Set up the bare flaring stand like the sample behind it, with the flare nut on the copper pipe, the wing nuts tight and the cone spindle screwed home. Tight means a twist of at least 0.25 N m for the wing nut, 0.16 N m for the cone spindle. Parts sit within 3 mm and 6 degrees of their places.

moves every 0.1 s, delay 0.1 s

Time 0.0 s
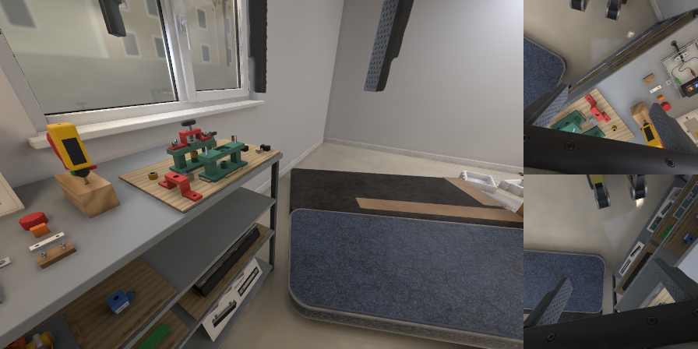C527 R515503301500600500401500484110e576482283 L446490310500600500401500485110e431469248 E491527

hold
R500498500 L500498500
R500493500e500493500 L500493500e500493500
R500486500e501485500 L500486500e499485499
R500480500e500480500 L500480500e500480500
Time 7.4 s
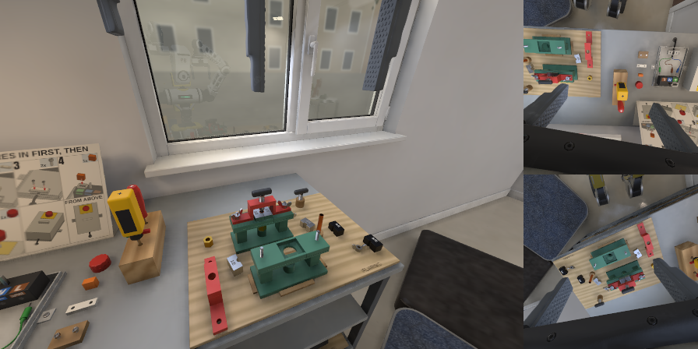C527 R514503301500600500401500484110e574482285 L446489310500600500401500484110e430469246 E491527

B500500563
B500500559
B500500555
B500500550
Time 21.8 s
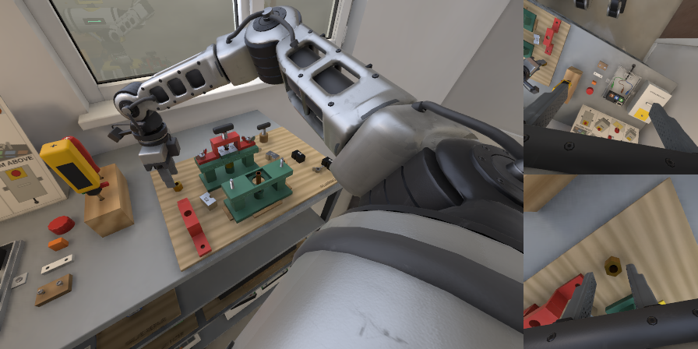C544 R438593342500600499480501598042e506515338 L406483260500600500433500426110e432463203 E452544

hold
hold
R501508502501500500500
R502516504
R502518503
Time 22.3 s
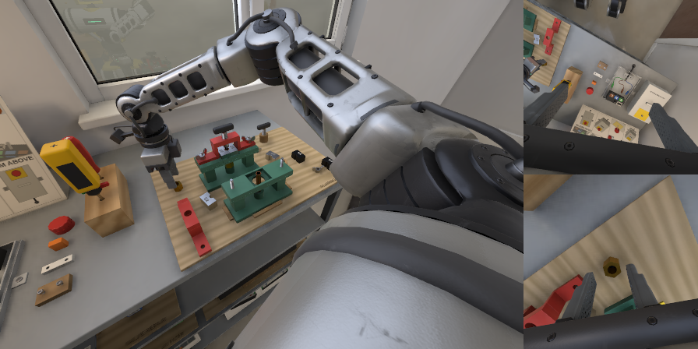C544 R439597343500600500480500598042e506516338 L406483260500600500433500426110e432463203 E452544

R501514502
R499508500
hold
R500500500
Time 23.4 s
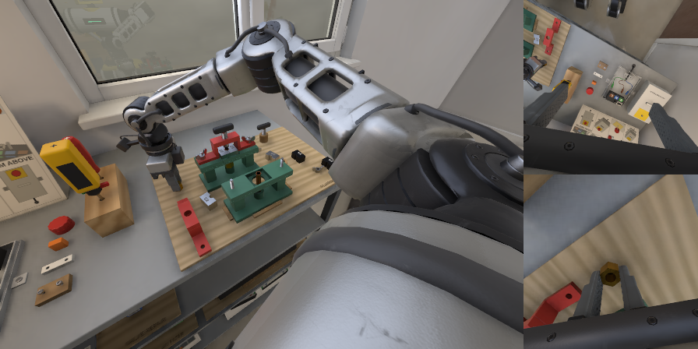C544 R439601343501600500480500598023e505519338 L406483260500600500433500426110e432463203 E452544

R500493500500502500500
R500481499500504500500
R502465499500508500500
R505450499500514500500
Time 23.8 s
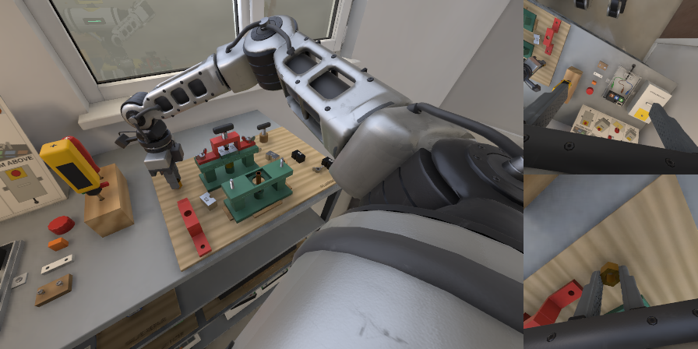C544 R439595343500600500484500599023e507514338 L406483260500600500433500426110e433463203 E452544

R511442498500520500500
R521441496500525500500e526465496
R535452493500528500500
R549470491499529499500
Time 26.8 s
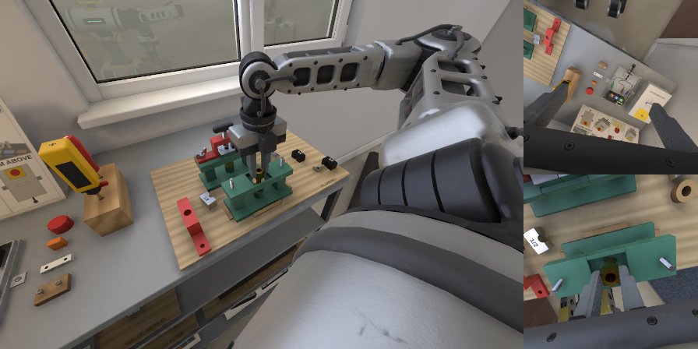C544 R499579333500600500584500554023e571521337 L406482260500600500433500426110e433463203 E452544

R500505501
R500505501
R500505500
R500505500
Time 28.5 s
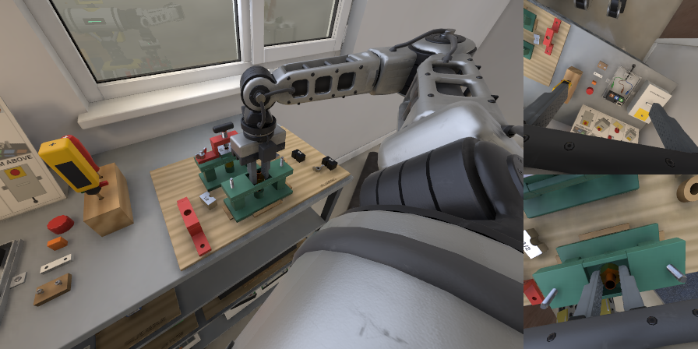C544 R499584334500600500584500554031e570522337 L406482260500600500433500426110e434462204 E452544

hold
hold
hold
hold
R500494500
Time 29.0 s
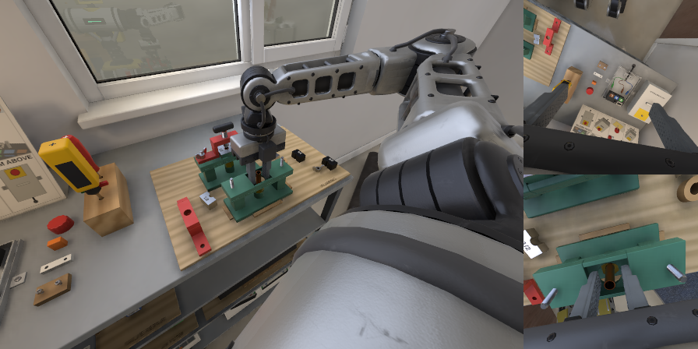C544 R499584334500600500584500554029e570522337 L406482260500600500433500426110e434462204 E452544

R500483500
R503477511500498500500
R508480531500495500500
R513491548500493500500
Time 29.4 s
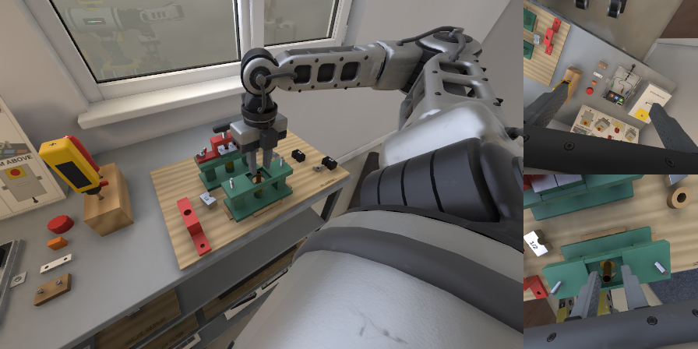C544 R500577338500600500583500556029e571521337 L406482260500600500433500426110e434462204 E452544

R518505556500491500500
R520513559500490500500
R519516560501490499500
R516520554501491499500
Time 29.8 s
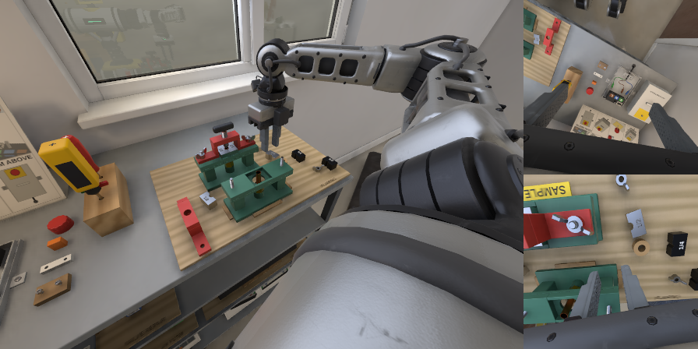C544 R507579362499600499575501566029e574524335 L406482260500600500433500426110e434462204 E452544

R513524544501493500500
R509525530501495500500
R504524514501497500500
R500517504
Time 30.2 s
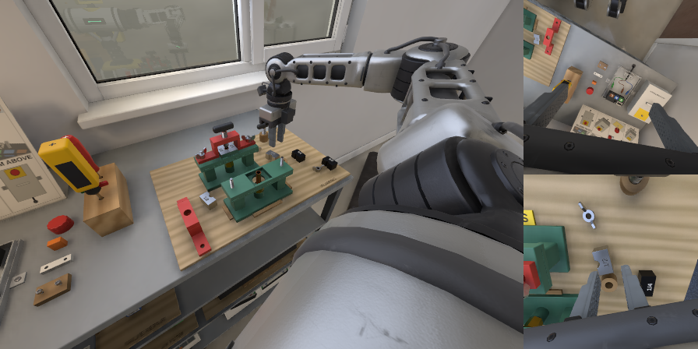C544 R512590379500600499568500573029e570525337 L406482260500600500433500426110e434462204 E452544

hold
R500502500
hold
hold
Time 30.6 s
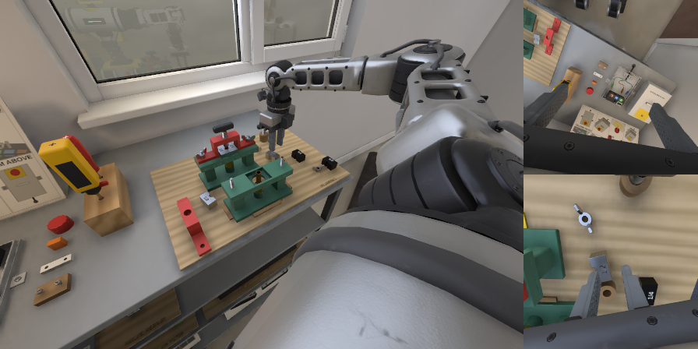C544 R512592379500600500568500573029e570525338 L406482260500600500433500426110e434462204 E452544

hold
R500500500500500500538
hold
hold
hold
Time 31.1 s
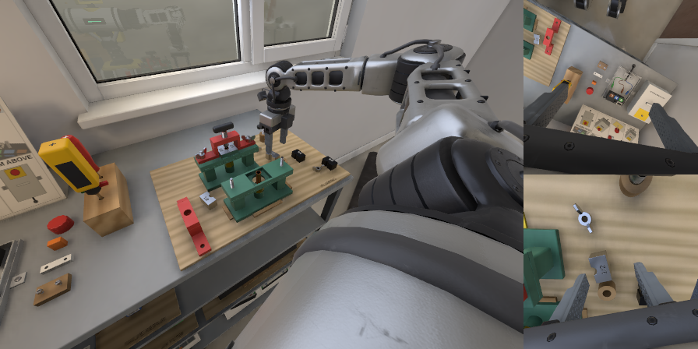C544 R512592379500600500568500573067e570525338 L406482260500600500433500426110e434462204 E452544

hold
R500504500
R500508499500502500500
R499512499500503500500
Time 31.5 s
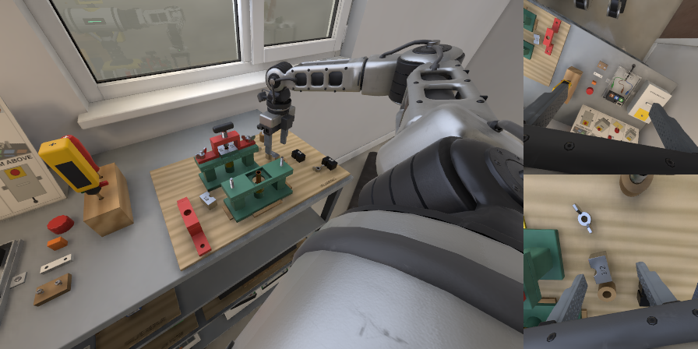C544 R512594379500600500569500573067e570525338 L406482260500600500433500426110e434462204 E452544

R499514499500503500500
R500512500500503500500
R500509500
R500505500
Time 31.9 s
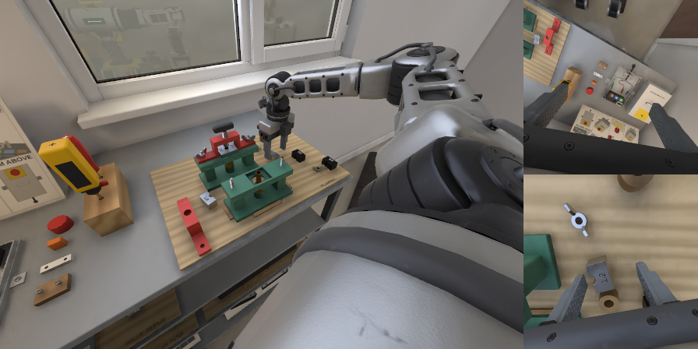C544 R512598379500600500571500570067e569526338 L406482260500600500433500426110e434462204 E452544

hold
R500500500
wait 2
Re501506501
Re502510500
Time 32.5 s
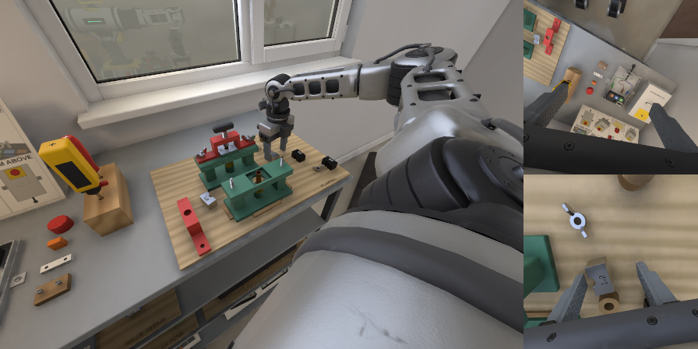C544 R512599379500600500571500570067e569527338 L406482260500600500433500426110e434462204 E452544

hold
Re501509500 Le500500501
hold
Re501509499 Le500499500
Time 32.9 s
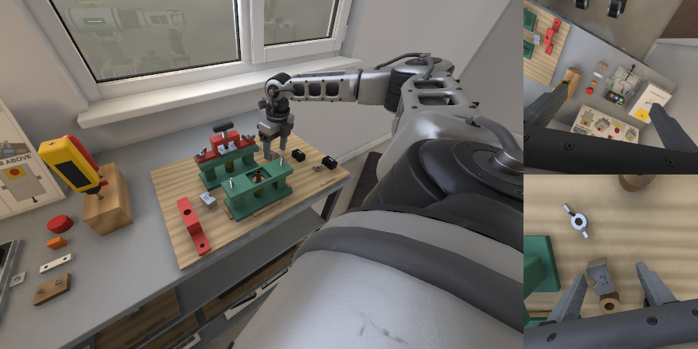C544 R512599379500600500571500570067e570531338 L406482260500600500433500426110e434462204 E452544

hold
Re500509500
Re500510499
Re501514499 Le500499499
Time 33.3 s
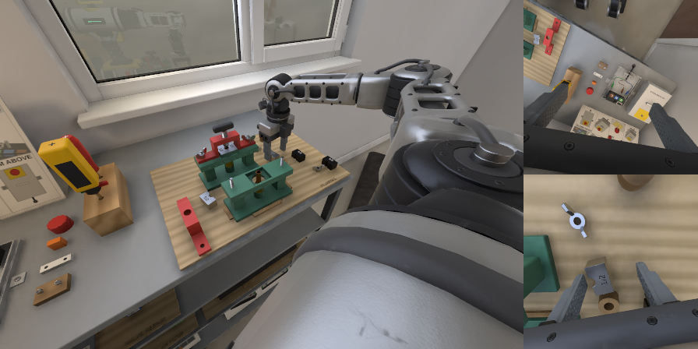C544 R512599379500600500571500570067e570532338 L406482260500600500433500426110e434462204 E452544

hold
Re500508499
Re500512499
Re499511499 Le499499499
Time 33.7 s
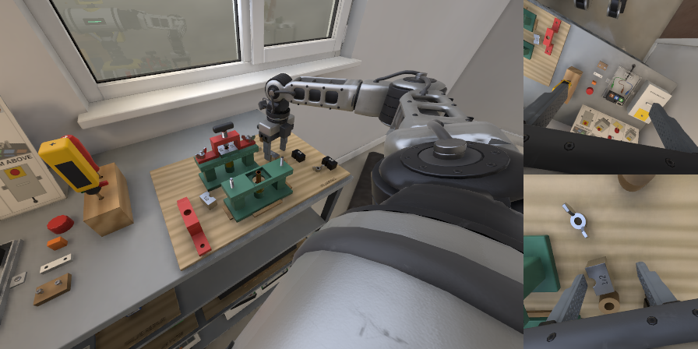C544 R512599379500600500571500570067e571538337 L406482260500600500433500426110e435462204 E452544

Re499510499
Re499510499
Re498512499
R500500500500503500500
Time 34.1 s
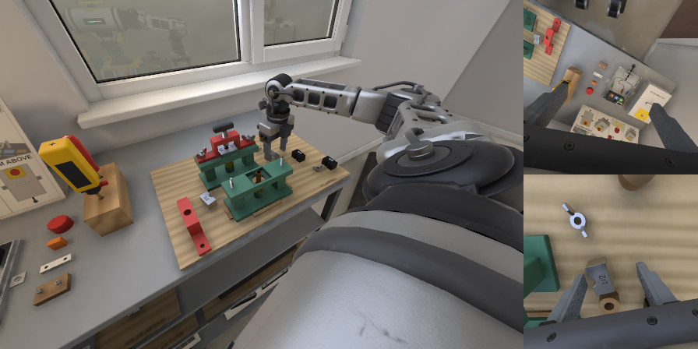C544 R512599379500600500571500570067e570542337 L406482260500600500433500426110e434462204 E452544

R500500500500510500500
R499500500500514500500
R498500499500515500500
R499500499500515500500
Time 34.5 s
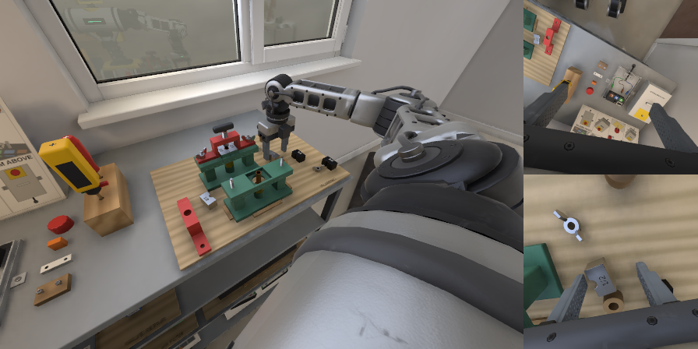C544 R512599379500600500583500556067e570544336 L406483260500600500433500426110e434462204 E452544

R499500499500515500500
R499500499500516500500
R499500499500516500500
R499500500500515500500
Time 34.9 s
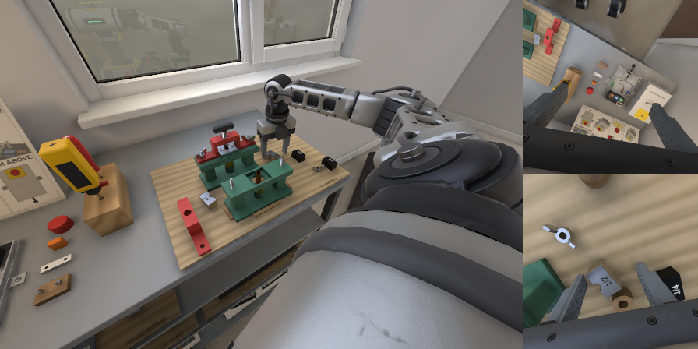C544 R511599378500600500593500537067e570544336 L406482260500600500433500426110e434462204 E452544

R499501500500515500500
R499501500500515500500
R499500499500515500500
R499500499500515500500
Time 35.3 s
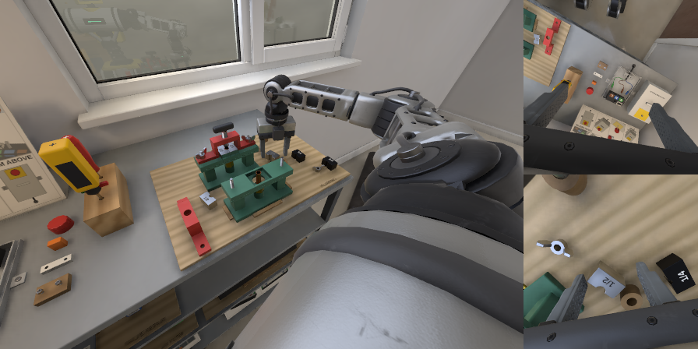C544 R511600378500600500599500511067e570545336 L406482260500600500433500426110e434462204 E452544

R499500499500515500500
R499500499500516500500
R499500499500516499500
R499500499500515499500
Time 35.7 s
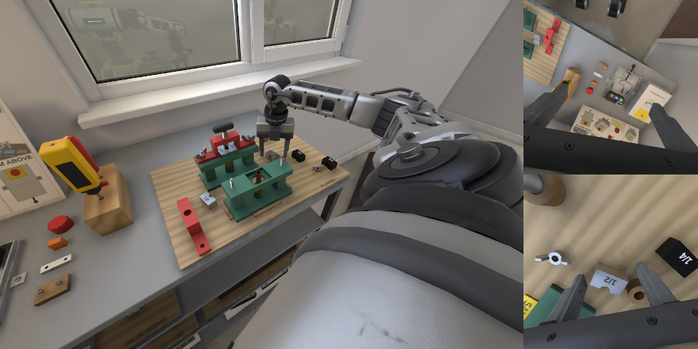C544 R510600378500600500599500490067e570545336 L406483260500600500433500426110e434462204 E452544

R499500499500515500500
R500500499500515500500
R500500499500515500500
R499500499500515500500
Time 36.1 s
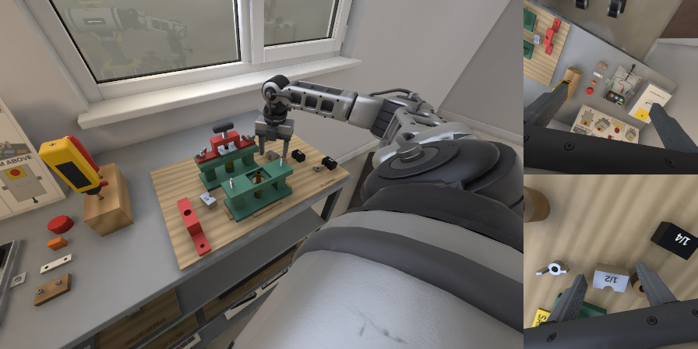C544 R510600378500600500593500464067e569545336 L406482260500600500433500426110e434462204 E452544

R498501497500515500500
R496501495499516501500
R495501493498516501500
R493501491498516501500
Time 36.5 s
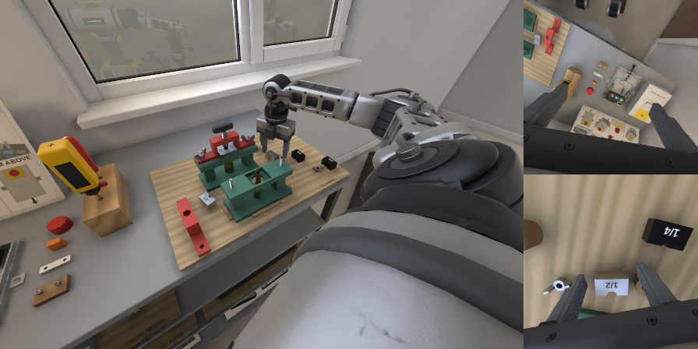C544 R511599379502600502583500444067e569545336 L406482260500600500433500426110e434462203 E452544

R491501489498516502500
R490501487497517502500
R488501486497518503500
R485501484496518504500
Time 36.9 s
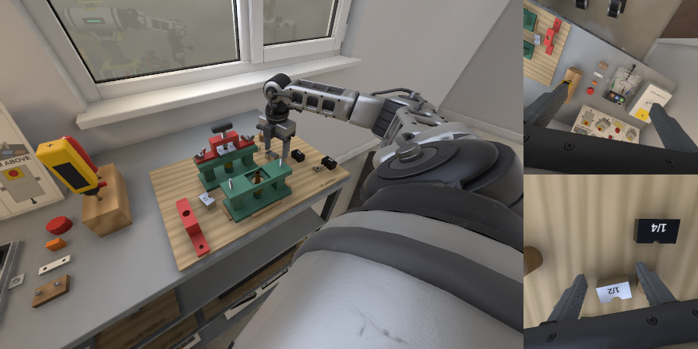C544 R513599380504600504570500429066e569545335 L406482260500600500433500426110e434462203 E452544

R482501482496518504500
R480501481495519505500
R477501479495520506500 L496501495
R474501478495520507500
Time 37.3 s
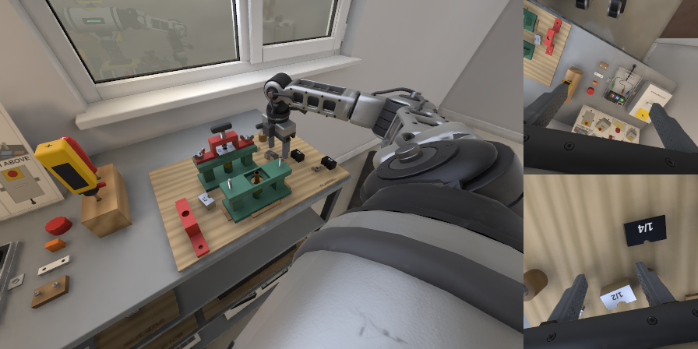C544 R514599380506600505553501415065e569545335 L406482260499600500433500426110e433462203 E452544

R497497497500498500503 L496501496 B500500500
R496497498500492500503
R500498500499501501497
R501501500498504502500 L502499503
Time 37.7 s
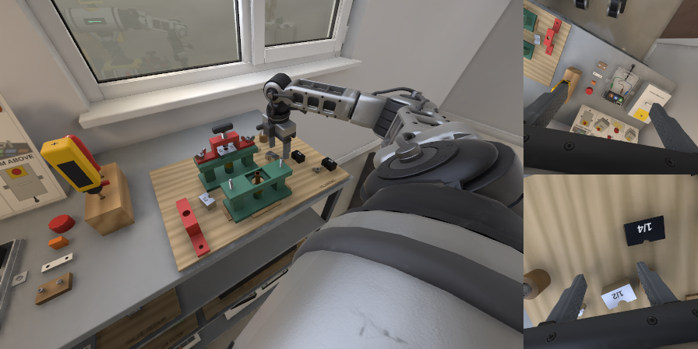C544 R515598381507600507554502416065e571545336 L406483260500600501433500426110e434462204 E452544

R502501501 L502500503
R501496501
R500487500500498500500
R500482499499490500500
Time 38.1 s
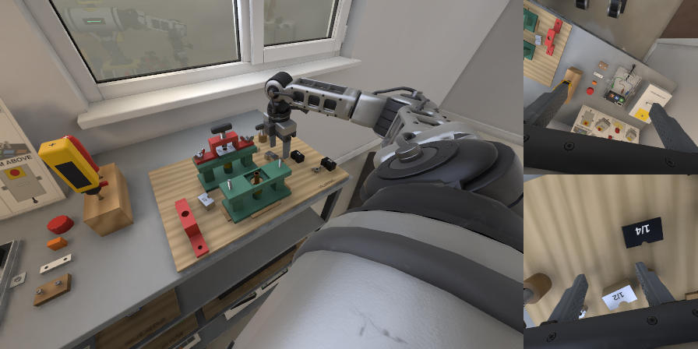C544 R515597381507600506552501415065e570544336 L406483260500600500433500426110e434462204 E452544

R497486499497474500500 L499500499
R496492499496460500500
R497495498496453500500
R498496498497451500500
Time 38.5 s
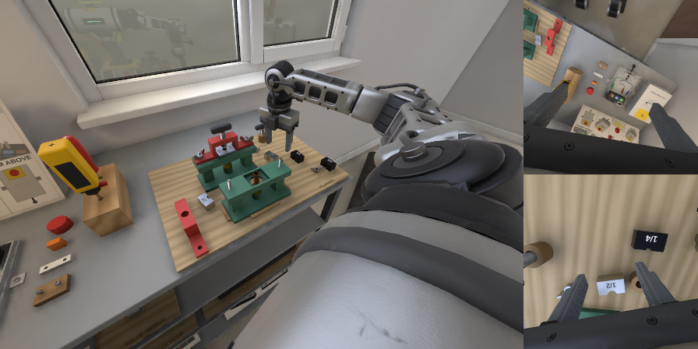C544 R514591380504600503589498455065e570543336 L406483260500600500433500426110e434462204 E452544

R497496498497451500500
R496496498497451501500
R496497498497451501500
R496498498498454501500
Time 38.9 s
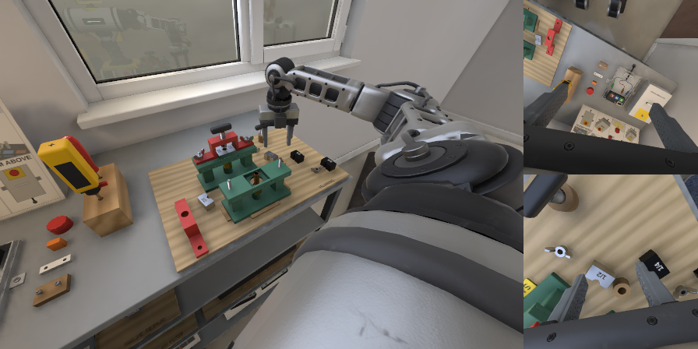C544 R513590380501600501596498528065e570542337 L406483260500600500433500426110e434462204 E452544

R496500497499460501500
R497502498499468501500
R499506499499480501500
R500508499499491501500
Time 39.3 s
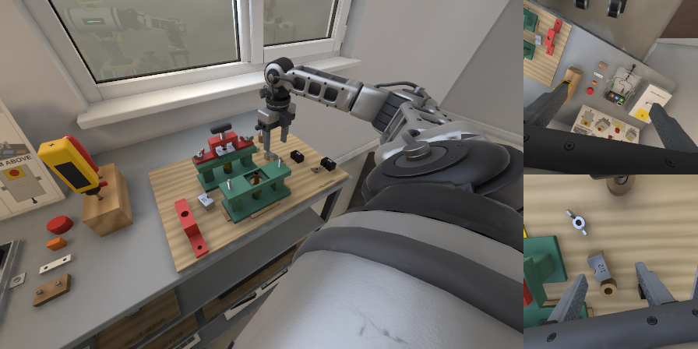C544 R511590379500600500574500568065e570543337 L406483260500600500433500426110e434462204 E452544

R500505499500497500500
hold
R500500500
hold
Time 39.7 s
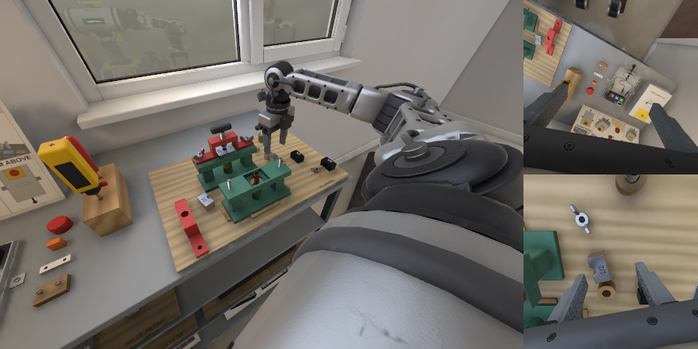C544 R512592378500600499570501571065e570543337 L406483260500600500433500426110e434462204 E452544

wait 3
R501500500
hold
hold
R499508499500498500500
R498516499501497500500
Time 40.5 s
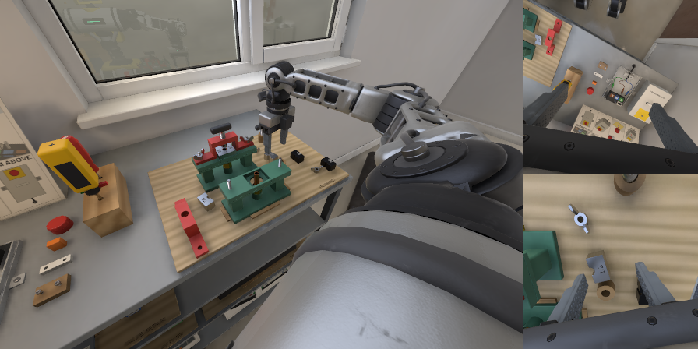C544 R512592379500600499570501571065e570543337 L406483260500600500433500426110e434462204 E452544

R498517500
R499513500
hold
hold
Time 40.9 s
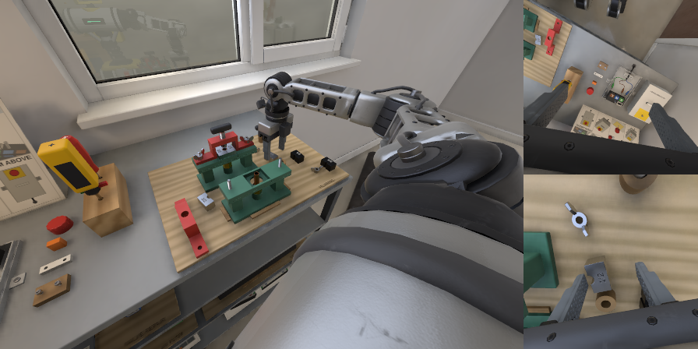C544 R511599378500600500568500573065e570544336 L406483260500600500433500426110e434462204 E452544

R500500500
hold
R500500500500500500460
R500500500500500500460
R500500500500500500460
